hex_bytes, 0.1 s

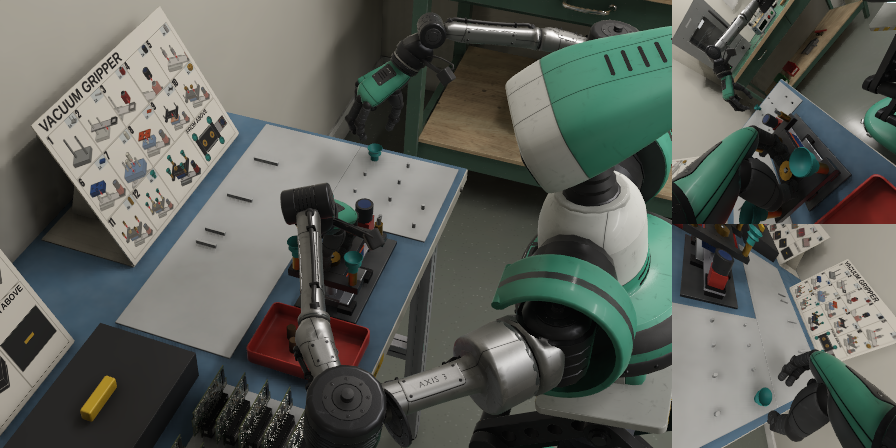R 82 1098 1517, -4 99 10, -91 0 -41, 44, tips 15 18 124, 23 77 125, 6 76 125, -10 40 66, -21 39 59. L -2 1063 1119, -14 99 7, -46 -1 -89, 26, tips 16 -27 124, 23 -67 125, 7 -68 125, -9 -42 56, -22 -42 51. Base. Camera 1169, 0 66 75, 100 0 0

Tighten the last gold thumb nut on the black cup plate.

8008008008008008008A88008008008008008008008008008008008008008008008077FC80079880C5BFB0C800800800800800800800800800800800800800800800800800800
